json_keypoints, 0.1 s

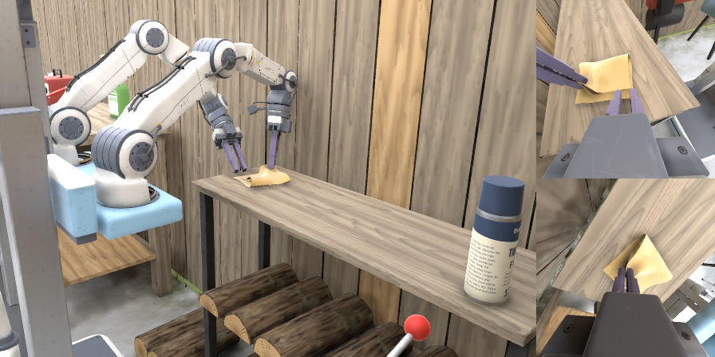R 762 -94 36, -27 -13 -95, -79 -54 29, 3. L 684 -40 28, -18 -76 -62, -97 23 1, 15. Camera -115 -1121 421, 61 73 -30, 77 -64 1
{"right": {"points": [793.7, -78.6, 151.0, 770.6, -88.0, 33.1, 752.5, -100.4, 39.8]}, "left": {"points": [705.7, 51.2, 102.7, 666.9, -36.1, 27.9, 701.0, -44.0, 27.7]}}

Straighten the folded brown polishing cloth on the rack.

{"right": {"points": [793.6, -78.6, 151.0, 771.6, -87.1, 32.7, 751.3, -101.0, 40.2]}, "left": {"points": [704.9, 47.2, 91.6, 666.6, -40.3, 17.0, 700.7, -48.2, 16.9]}}
